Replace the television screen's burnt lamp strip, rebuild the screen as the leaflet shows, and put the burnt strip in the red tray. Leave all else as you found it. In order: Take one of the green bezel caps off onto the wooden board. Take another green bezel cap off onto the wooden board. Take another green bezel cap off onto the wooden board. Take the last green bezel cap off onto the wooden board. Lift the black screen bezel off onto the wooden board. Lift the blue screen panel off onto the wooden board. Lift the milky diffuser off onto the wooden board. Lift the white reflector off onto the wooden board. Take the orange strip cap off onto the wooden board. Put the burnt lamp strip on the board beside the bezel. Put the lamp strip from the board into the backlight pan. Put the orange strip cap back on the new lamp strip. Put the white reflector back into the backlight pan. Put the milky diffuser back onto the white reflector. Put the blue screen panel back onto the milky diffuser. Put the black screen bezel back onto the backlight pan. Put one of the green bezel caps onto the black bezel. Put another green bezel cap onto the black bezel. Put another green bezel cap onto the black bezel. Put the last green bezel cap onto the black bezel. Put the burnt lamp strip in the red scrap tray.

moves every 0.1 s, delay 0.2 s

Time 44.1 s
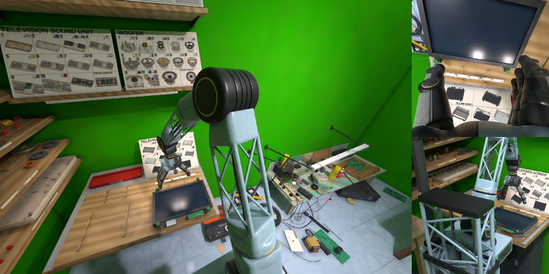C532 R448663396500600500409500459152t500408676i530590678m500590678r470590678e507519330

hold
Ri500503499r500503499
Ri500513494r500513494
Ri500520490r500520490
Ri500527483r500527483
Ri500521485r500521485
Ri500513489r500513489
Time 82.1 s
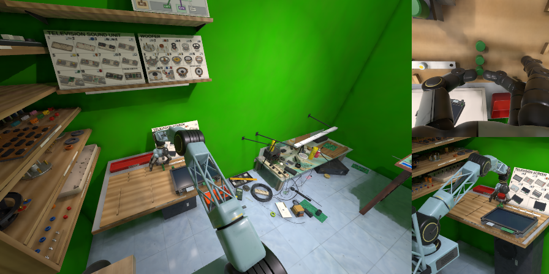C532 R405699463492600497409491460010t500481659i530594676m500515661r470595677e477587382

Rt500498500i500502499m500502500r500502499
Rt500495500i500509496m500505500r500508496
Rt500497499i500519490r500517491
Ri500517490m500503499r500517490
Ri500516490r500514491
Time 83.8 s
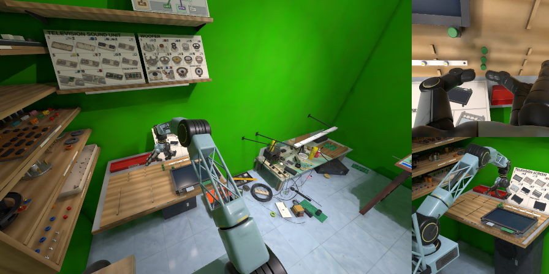C532 R415682457492600497409491460019t500478658i530625657m500520660r470622659e488565375

R531500482e516477489
R520501488
R512501495
hold
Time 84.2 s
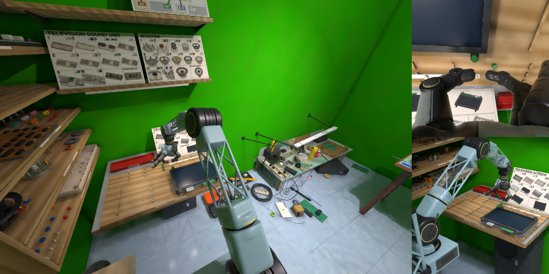C532 R428681450491600497409491459019t500478658i530625657m500520660r470625657e495555371

R501500499
hold
hold
R500505500
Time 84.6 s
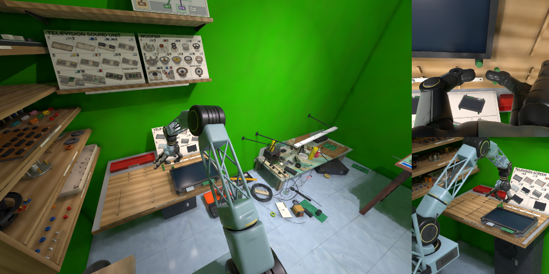C532 R431681448492600496409491459019t500478658i530625657m500520660r470625657e496554370

R500510500
R500515500
R500515500
R500513500
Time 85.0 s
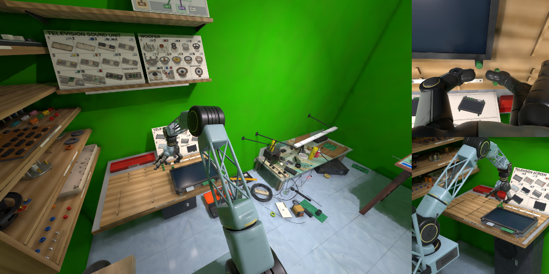C532 R431683448492600496409491459019t500478658i530625657m500520660r470625657e496555371

R500510500
R500507500
R500504500
hold
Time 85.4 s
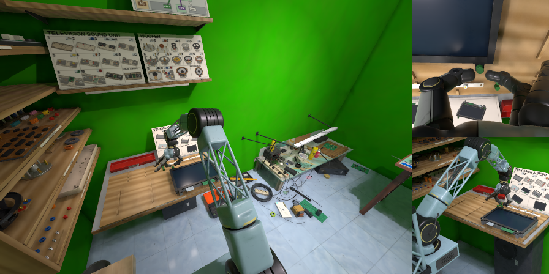C532 R431689448492600496409491459019t500478658i530625657m500520660r470625657e495558373

hold
Rt500501500m500498500
Rt500505500m500495500
hold
Rm500495500
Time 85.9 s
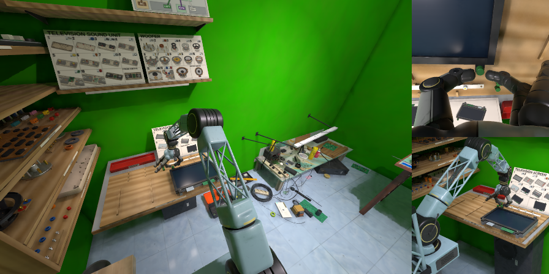C532 R431690448492600496409491459018t500478658i530625657m500519660r470625657e495558373

Rt500503500m500495500
Rt500500499m500497498
Rt500504497i500495505m500490494r500495504
Rt500509494i500493506m500484490r500493506
Rt500510494i500493506m500482489r500493506
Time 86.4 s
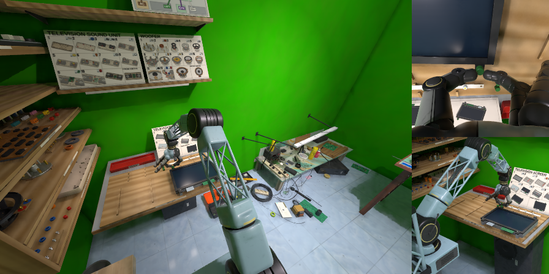C532 R431689448492600496409491459010t500482658i530625657m500516661r470625657e495558373

Rt500512494i500492506m500481489r500492506
Ri500492506r500492506
Ri500492506r500492506
Ri500492505m500480488r500492505
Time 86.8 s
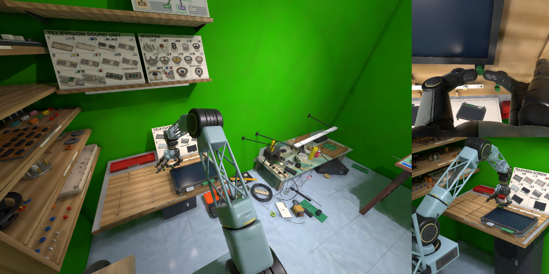C532 R431690448492600496409491459010t500482658i530615665m500516660r470615665e495558373

Ri500492505r500492505
Ri500494504r500493504
Ri500494504r500493504
R500499499
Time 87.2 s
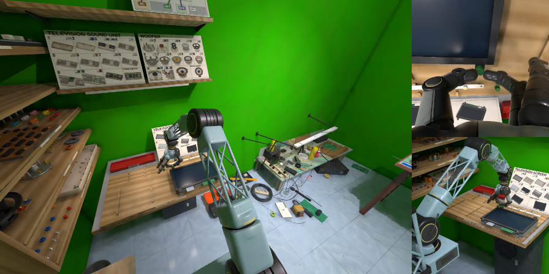C532 R431690448492600496409491459010t500482658i530606671m500516661r470606671e495558373

R500497499i500499500r500496502
R500493500
R499488501
R494483505i500497501r500498501
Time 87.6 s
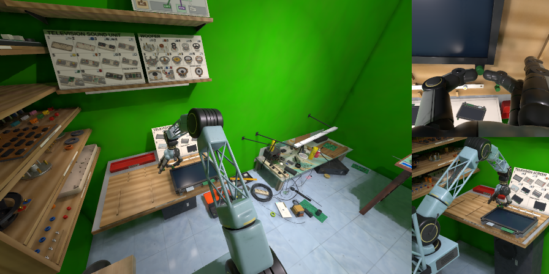C532 R431689448492600496409491459010t500482658i530601674m500515661r470599675e495557373

R487485510
R477488517i500496502r500498501
R469491523i500496502
R461496528
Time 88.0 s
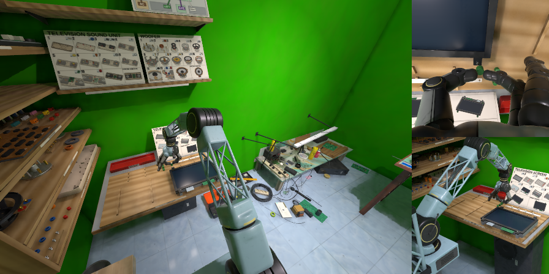C532 R427683451492600496409491459010t500482658i530599674m500515661r470598675e493559373

R459501530
R462507528
R469513523501501500500
R478521516
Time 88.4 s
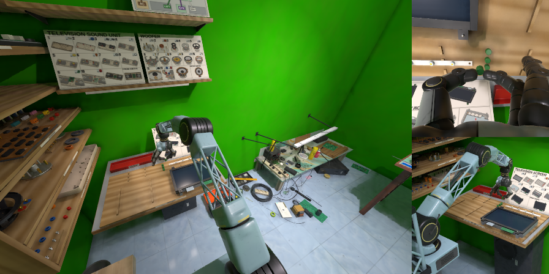C532 R411681463492600496409491459010t500482658i530596676m500515661r470597676e481577379

R486526510
R493528505
R497525502
R499520501
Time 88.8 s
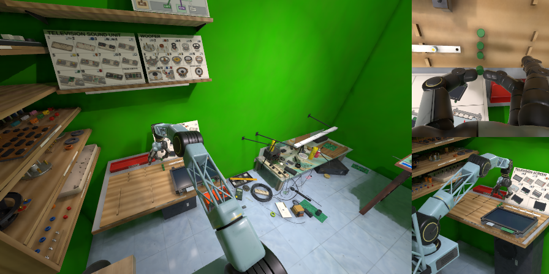C532 R403689468493600496409492460010t500482658i530596676m500515661r470597676e475590382

R500514500
R500508500
R500504499
hold
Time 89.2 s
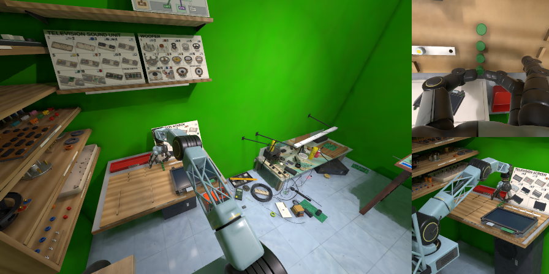C532 R402698469492600496409491460010t500482658i530596676m500515661r470597676e474595383

hold
hold
hold
Rt500506496m500489494
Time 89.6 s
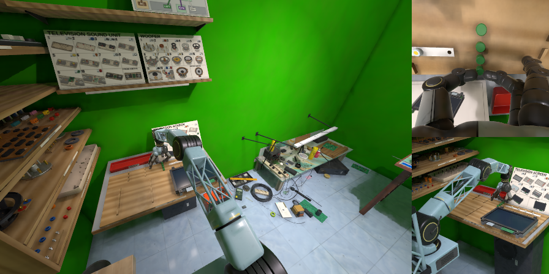C532 R402699469492600497409491460010t500482658i530596676m500515661r470597676e474595383

Rt500499500m500499500
Rm500501500
Rt500499500
Rt500498500m500502500
R500500500t500496500i500512494m500504500r500511494
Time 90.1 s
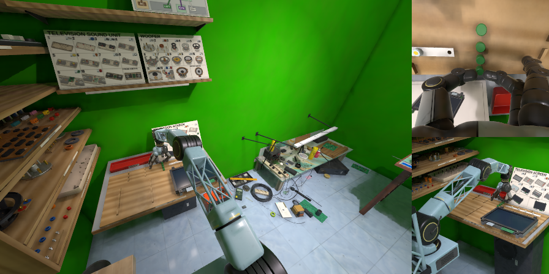C532 R402699469492600497409491460012t500481658i530596676m500516661r470597676e474595383

Ri500517490m500504499r500517490
Ri500516490r500520487
Ri500514490r500514490
Ri500513490r500511491
R500499500i500510492r500507494
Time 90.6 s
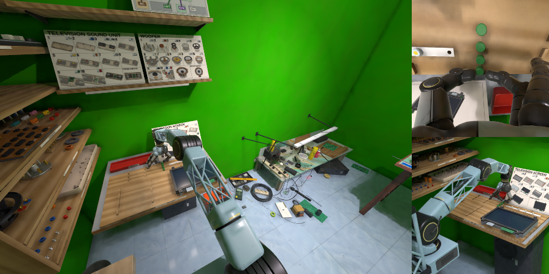C532 R402699469492600497409491460018t500478658i530612667m500520660r470615665e474595383

R500498500
R500494500
R501489500r500501499
R503482499500501500500i500501499r500501499
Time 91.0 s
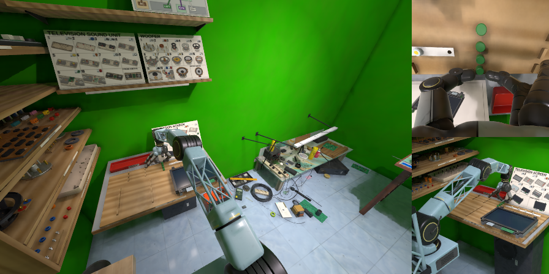C532 R402699469492600497409491460019t500478658i530624658m500520660r470623658e474595383

R506474497500503500500
R511469494500507500500
R517467492499511499500
R523472490499514499500
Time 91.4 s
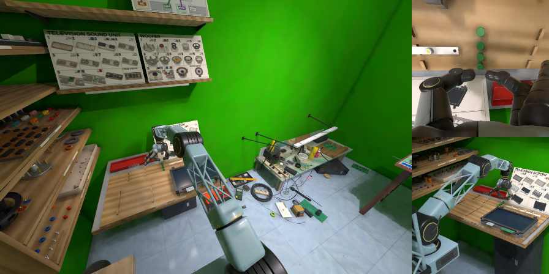C532 R404690468492600497408491463019t500478658i530624657m500520660r470624657e475590382

R528480488499517499500
R531489486499518499500
R531495485499519499500
R531499485499519499500
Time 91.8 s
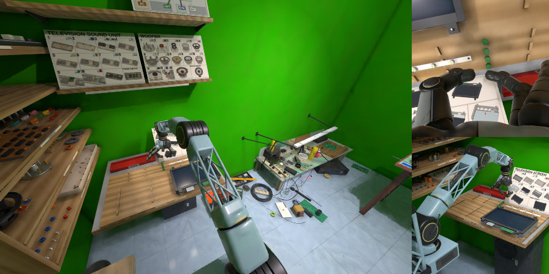C532 R414680464492600498402492484019t500478658i530625657m500520660r470624657e482573377

R530499485499519499500
R530499486499519498500
R530499486499519498500
R531500485499519499500
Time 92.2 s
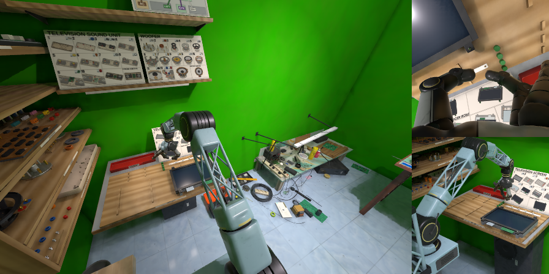C532 R428679457493600500402494516019t500478658i530625657m500520660r470624657e488557370

R531500484500519499500
R531500484499519499500
R530500485499519499500
R530499486499519498500
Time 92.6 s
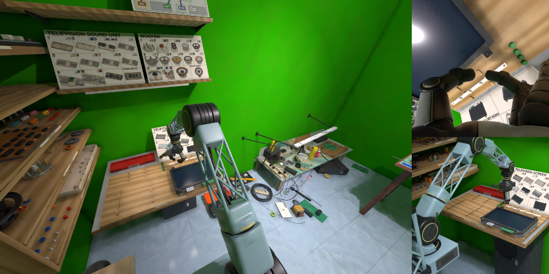C532 R440679451494600501409494540019t500478658i530625657m500520660r470624657e491550365

R530499486499519498500
R530499485499519499500
R532499486499519499500
R532499485499519499500
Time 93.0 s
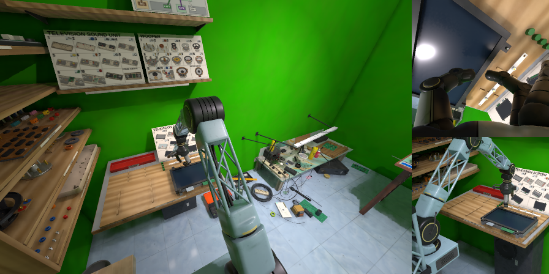C532 R455679444496600501426496567019t500478658i530625657m500520660r470624657e495541358

R530500485500519499500
R529501487500518498500
R525501489499515498500
R519502491499512499500
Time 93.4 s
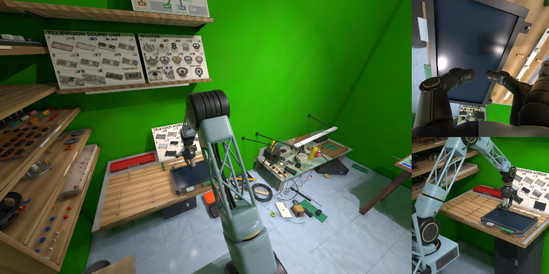C532 R468679438498600502448497585019t500478658i530625657m500520660r470624657e497536353

R513501494499508500500
R507500497500504500500
R502501499500501499500
hold
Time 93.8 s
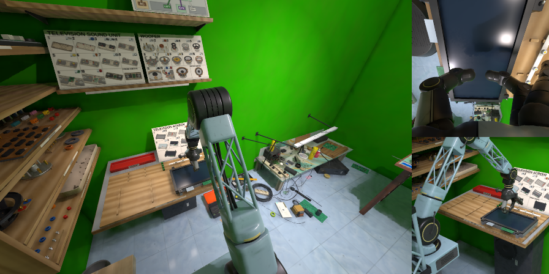C532 R474680436498600501459498591019t500478658i530625657m500520660r470624657e498534351

R500500500
hold
hold
hold
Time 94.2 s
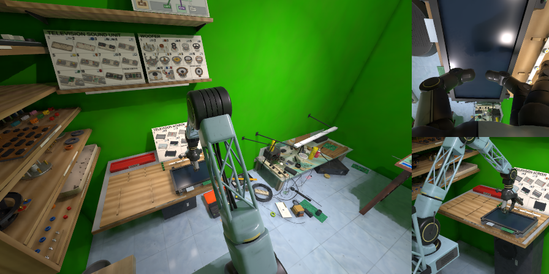C532 R474680436499600501459498591019t500478658i530625657m500520660r470624657e498534351

Rt500488508i500499501m500512508
Rt500456516i500497502m500544516r500498502
Rt500424506i500495502m500574509r500495502
Rt500419491i500496502m500570498r500496502
Rt500442484i500498501m500554485r500497501
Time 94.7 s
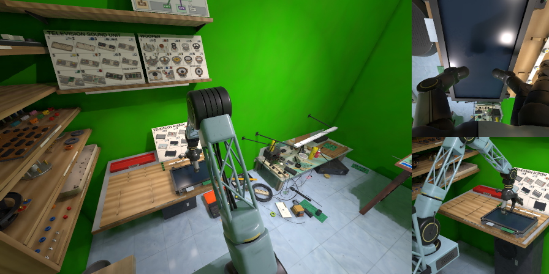C532 R474680436499600501459498591071t500454671i530622659m500548674r470623658e498534351

Rm500529486
Rt500488492m500515491
Rt500494495
hold
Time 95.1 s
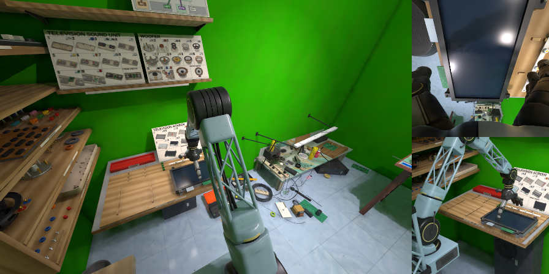C532 R474680436499600501459498591152t500385660i530619660m500615663r470619660e498534351

R500501500
R500506500
R500512500
R501520501
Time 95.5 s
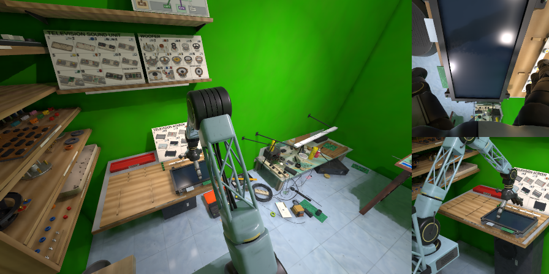C532 R474680436499600501459498591152t500380656i530619660m500618660r470619660e498534351

R501524501
R500523500
R500518500
R500514500
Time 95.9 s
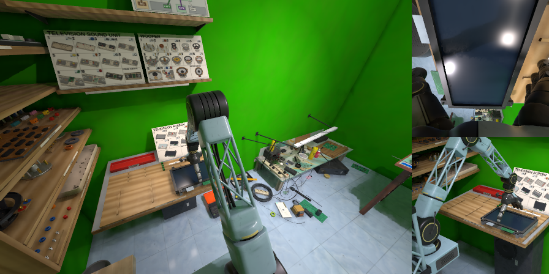C532 R474689436500600501459499591152t500380655i530619660m500618660r470619660e497538355

R500513500
R500510500
R501506499
R501503500
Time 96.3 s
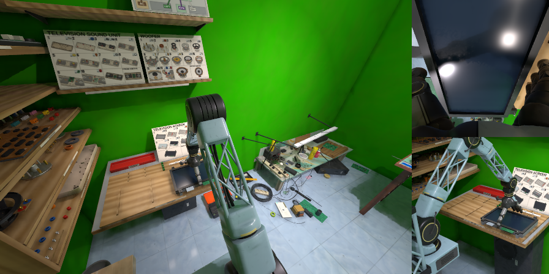C532 R474696436499600501459499591152t500380655i530619660m500618660r470619660e496542359

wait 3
Rt500502502i500498501m500498501r500498501
Rt500505505i500493503m500494503r500494503
Rt500509508i500490506m500491506r500491506
Rt500500499i500489507m500490507r500489507
